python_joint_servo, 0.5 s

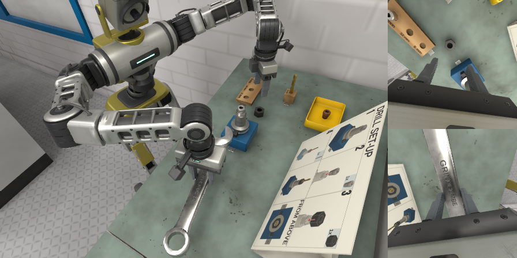R joints 105 24 -98 70 -76 93 -71, 536 -135 150, 0 -1 -100, -90 -45 0, 37. L joints 119 57 -108 108 106 -91 105, 415 258 151, 0 0 -100, 84 -55 0, 62. Torso joints 354. Base. Camera 807 -340 713, -55 39 -74, 66 74 -9
right.servo_j([1.841, 0.421, -1.719, 1.228, -1.333, 1.622, -1.237])
right.gripper.move(0.037)
left.servo_j([2.069, 0.996, -1.885, 1.886, 1.851, -1.593, 1.840])
left.gripper.move(0.062)
torso.move(0.354)
base.move(0.000, 0.000, 0.000)

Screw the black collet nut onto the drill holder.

right.servo_j([1.845, 0.422, -1.717, 1.230, -1.331, 1.625, -1.236])
right.gripper.move(0.027)
left.servo_j([1.957, 1.058, -2.006, 1.940, 1.708, -1.416, 1.827])
